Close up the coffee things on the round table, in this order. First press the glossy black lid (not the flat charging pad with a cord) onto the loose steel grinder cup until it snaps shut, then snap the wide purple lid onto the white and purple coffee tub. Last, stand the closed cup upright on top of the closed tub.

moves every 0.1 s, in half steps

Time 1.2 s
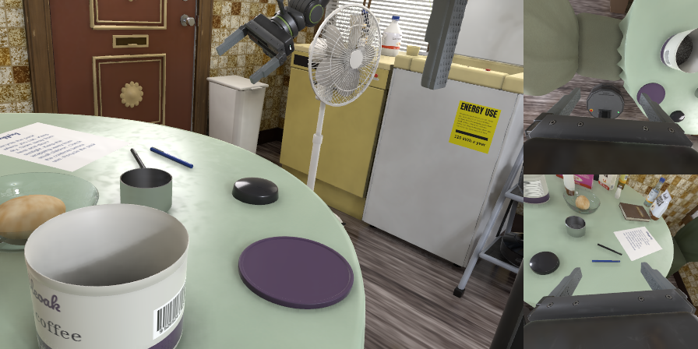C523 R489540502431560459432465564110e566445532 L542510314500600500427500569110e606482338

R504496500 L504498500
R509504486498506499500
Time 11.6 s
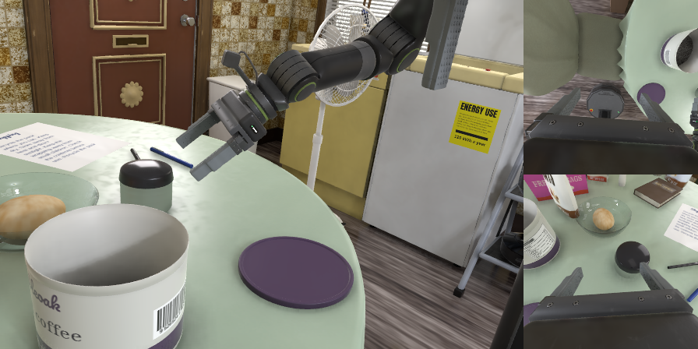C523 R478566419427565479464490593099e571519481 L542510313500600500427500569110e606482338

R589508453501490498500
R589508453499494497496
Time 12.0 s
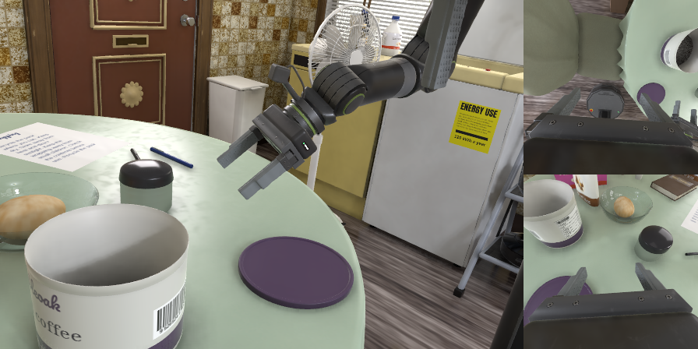C523 R497568408429566475459491591090e588525474 L542510314500600500427500569110e606482338

R589510453498500493500
R589508453497500492495
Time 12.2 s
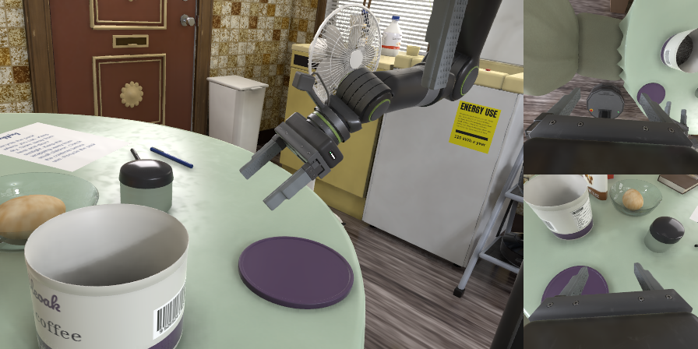C523 R504569404431567475459491591085e597527468 L542510313500600500427500569110e606482338

R586510456499500491500
R583510457500502489500
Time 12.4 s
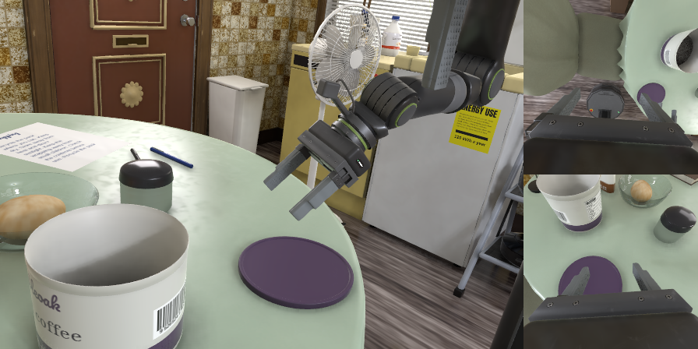C523 R516571397433570474458494591080e607528462 L542510313500600500427500569110e606482338

R575508460496504488500
R564506467494504487500
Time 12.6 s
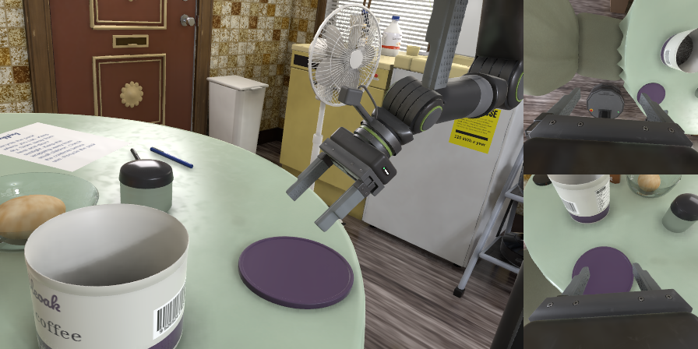C523 R525572393436573475460497591080e615527455 L542510313500600500427500569110e606481338

R537504482495502492500
R513502494497500497503
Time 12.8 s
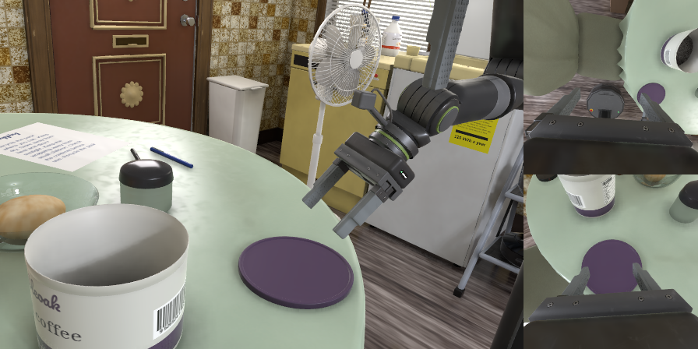C523 R529572390438574474461499592080e619526453 L542510313500600500427500569110e606481338

R502500501500500500500
hold
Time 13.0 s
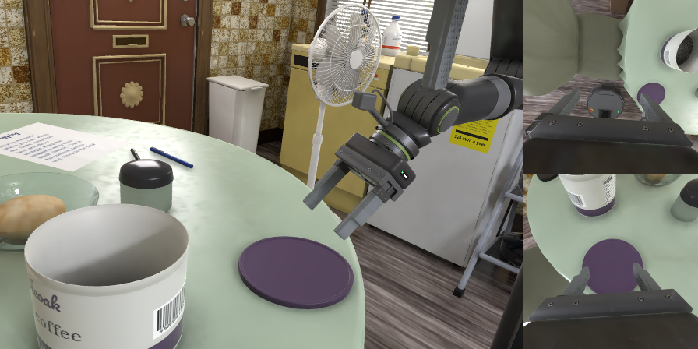C523 R529572390439574474461500592080e619526453 L542510313500600500427500569110e606481338

hold
R503498499500500500494
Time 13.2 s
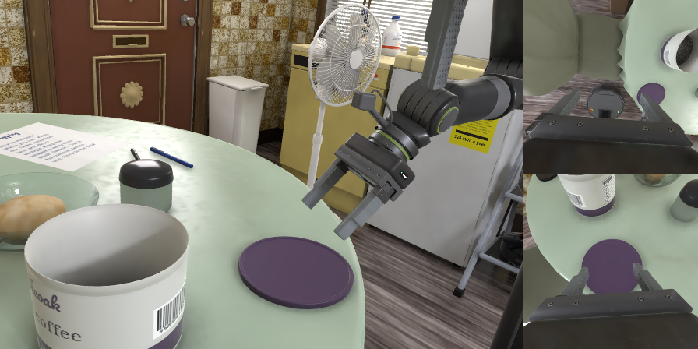C523 R529572390439575474461500592083e619526453 L542510314500600500427500569110e606481338

hold
R502498501
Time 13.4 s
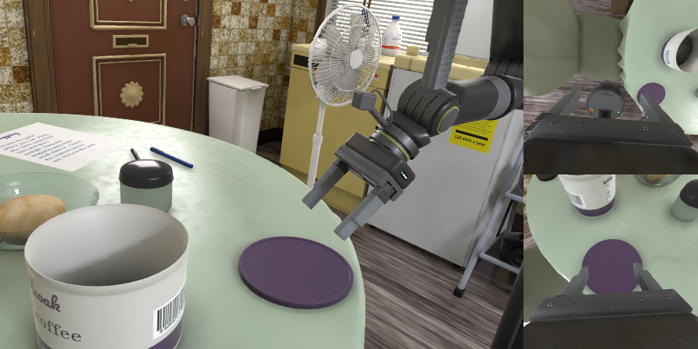C523 R529572390439575474461500592083e619526452 L542510313500600500427500569110e606481338

R502498501500500500504
hold
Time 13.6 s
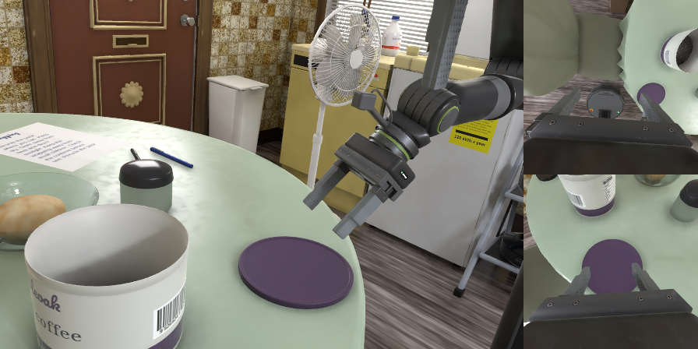C523 R529572390439575474461500592077e619526452 L542510313500600500427500569110e606481338

R485504494
R458514482
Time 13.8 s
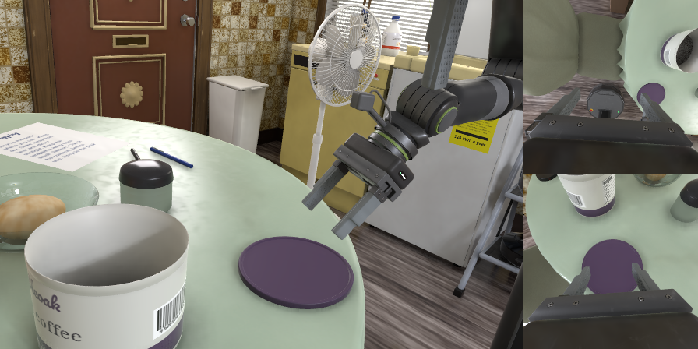C523 R528573390439575474461500592077e617527452 L542510313500600500427500569110e606481338

R436520471
R423524466
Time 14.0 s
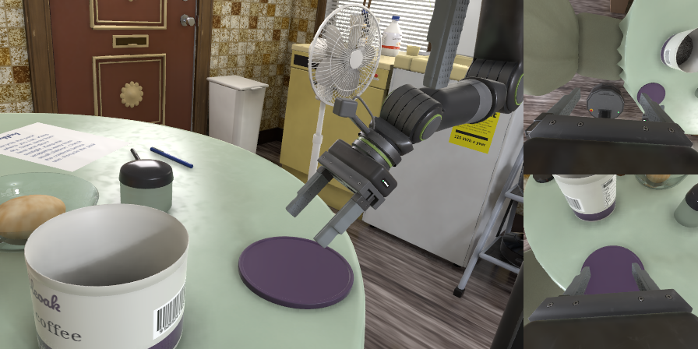C523 R521575386439575474461500592077e607529451 L542510313500600500427500569110e606481338

R421524466
R423522466
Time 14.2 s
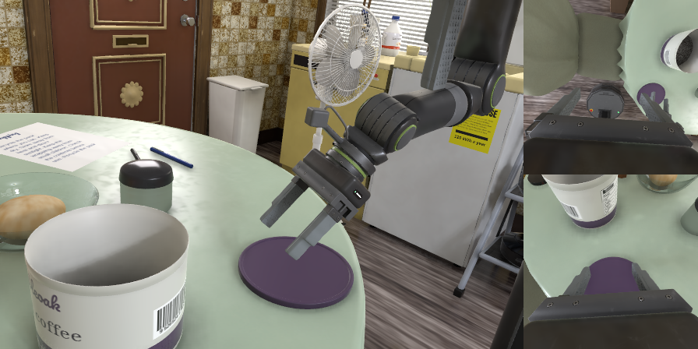C523 R511579383439575474461500592077e596529449 L542510313500600500427500569110e606481338

R434528471
R450536479
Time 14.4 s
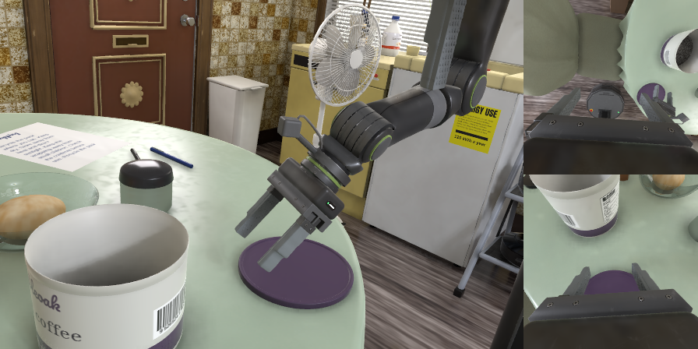C523 R503582379439575474461500592077e587529446 L542510313500600500427500569110e606482339

R471540487
R491538495
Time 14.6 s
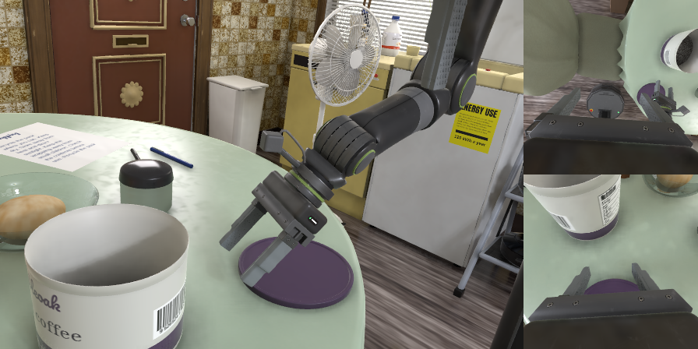C523 R499587377439575474461500592077e582528443 L542510313500600500427500569110e606482339

R511526504
R529510513
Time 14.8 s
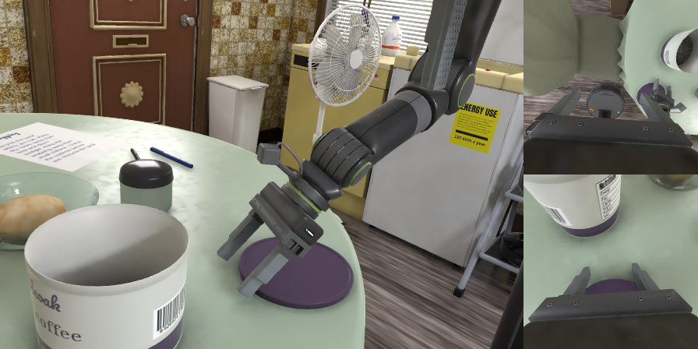C523 R499590378439575474461500592077e582528443 L542510313500600500427500569110e606482339

R540500518
R545496517
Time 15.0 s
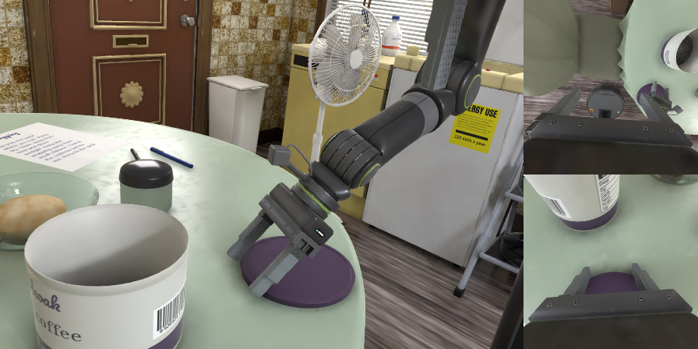C523 R504590380439575474461500592077e587529445 L542510313500600500427500569110e606482339

R548498520
R548500520
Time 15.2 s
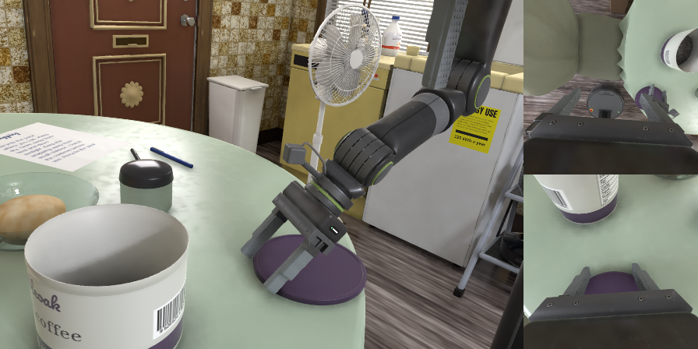C523 R509590382439575474461500592077e592529447 L542510314500600500427500569110e606482339

R545500517
R537500514
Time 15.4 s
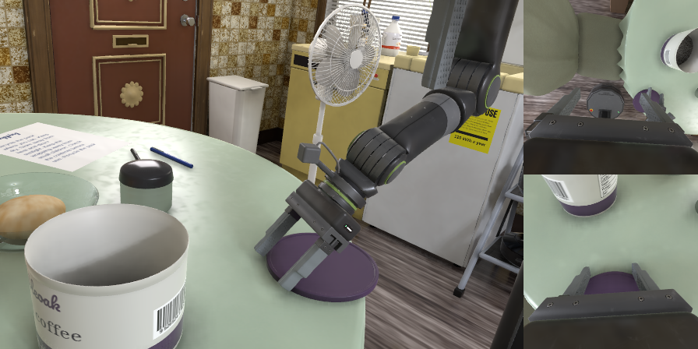C523 R512590383439574474461500592077e597529449 L542510314500600500427500569110e606482339

R526500510
hold
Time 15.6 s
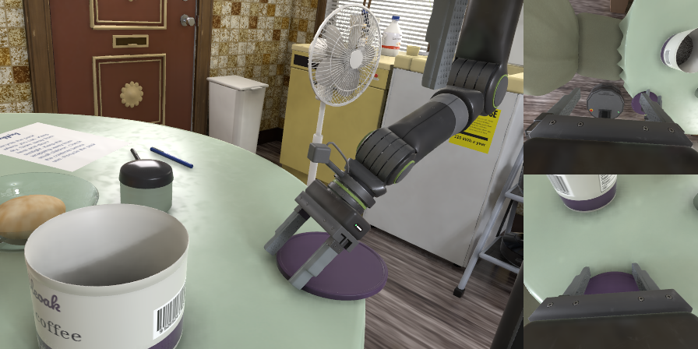C523 R517590385439575474461500592077e600529450 L542510314500600500427500569110e606482339

R504498501
hold
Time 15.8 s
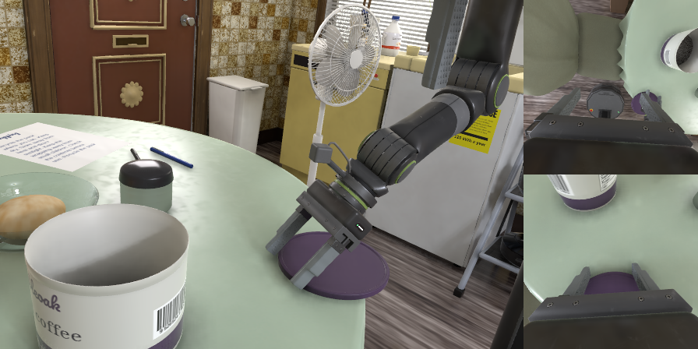C523 R517590385439575474461500592077e600529450 L542510313500600500427500569110e606481338

hold
hold
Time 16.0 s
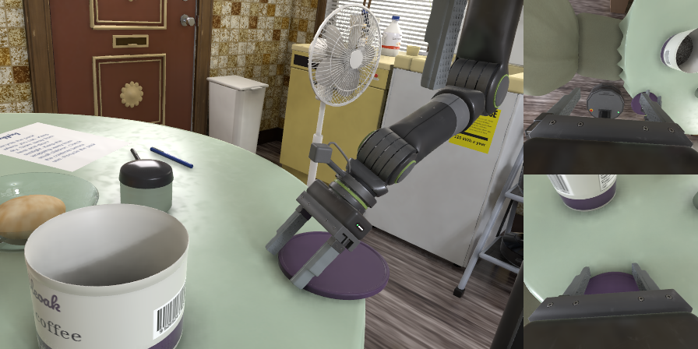C523 R517590385439575474461500592077e600529450 L542510313500600500427500569110e606481338

R503470499489502506488
R506444500477504510482
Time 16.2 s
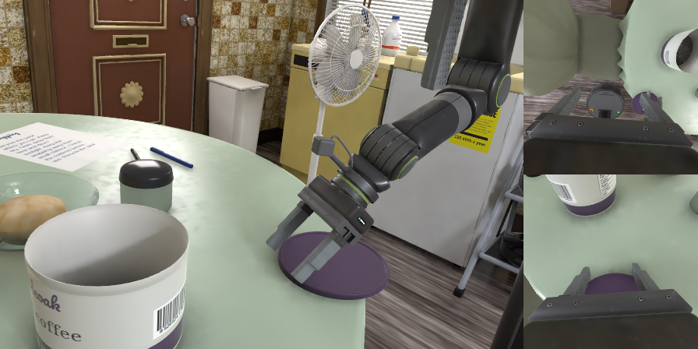C523 R517588385437573472461502592077e602529451 L542510313500600500427500569110e606482338

R515450506470506510500
R523468513466506506481
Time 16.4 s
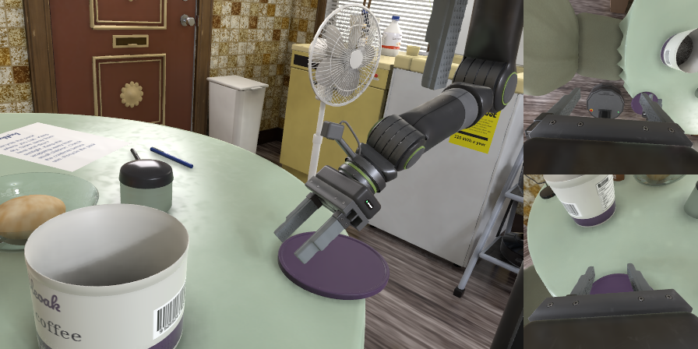C523 R519582386433565464464514592055e606529454 L542510313500600500427500569110e606482338

R530484518464506504500
R534492522465506502497
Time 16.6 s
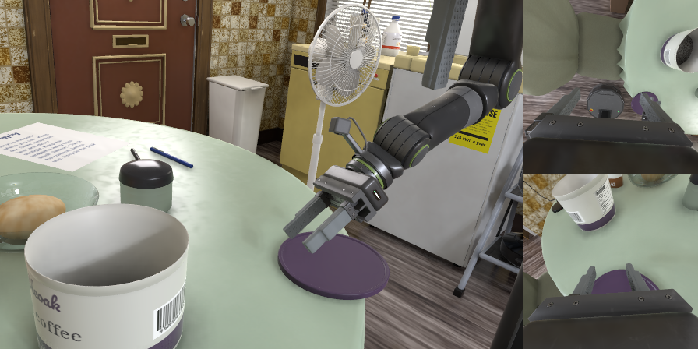C523 R522580388432559457466526590052e610528459 L542510314500600500427500569110e606482339

R539494521463506501500
R538496523464506499497
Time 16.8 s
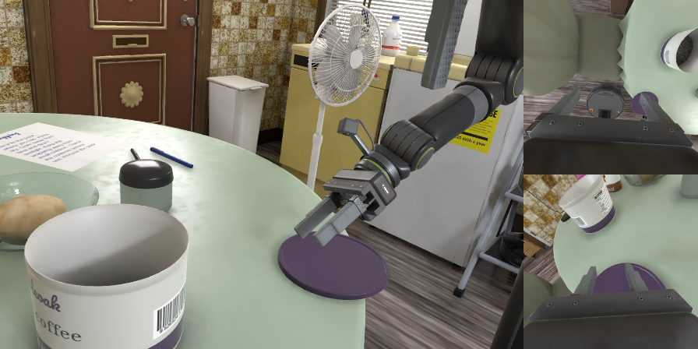C523 R526580391431553451468539586049e615526463 L542510314500600500427500569110e606481338

R538498523465506497500
R538498523465506497497
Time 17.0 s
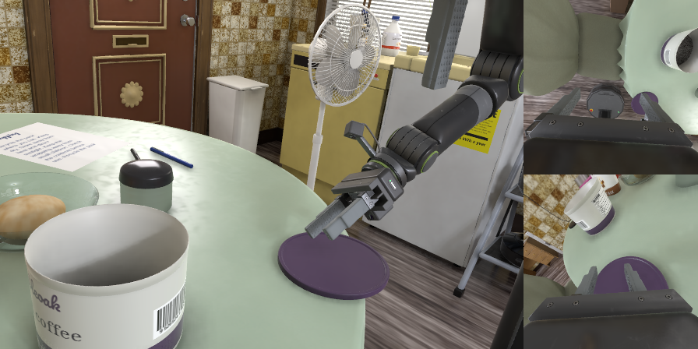C523 R529580393430548447470548583050e619525466 L542510314500600500427500569110e606481338

R540496524463506496500
R539496526464504495497
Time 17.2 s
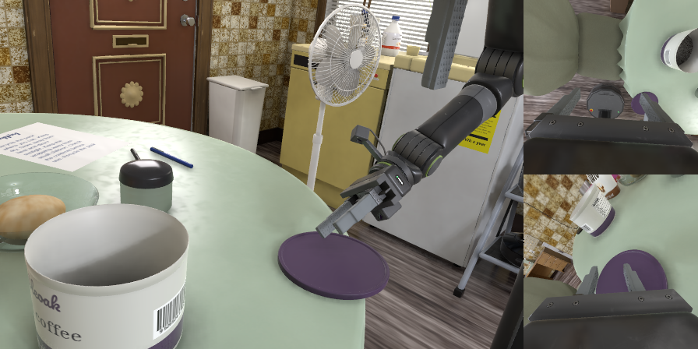C523 R535579396430540441473562573043e622523469 L542510313500600500427500569110e606481338

R539498526465506495500
R538496525465506495497
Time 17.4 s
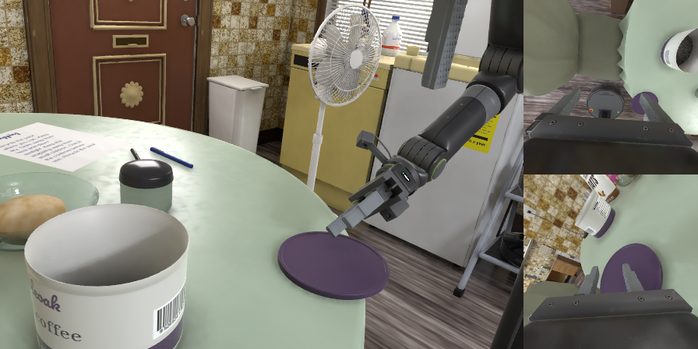C523 R539579399429533438476572565040e625522471 L542510314500600500427500569110e606481338

R538496525466506493500
R538496525466506493497
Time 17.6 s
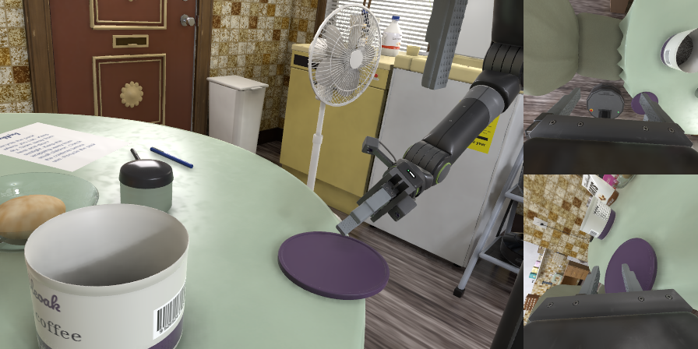C523 R543579402428526435480581555037e627520473 L542510313500600500427500569110e606481338

R538496525465506495500
R539498528466506493497
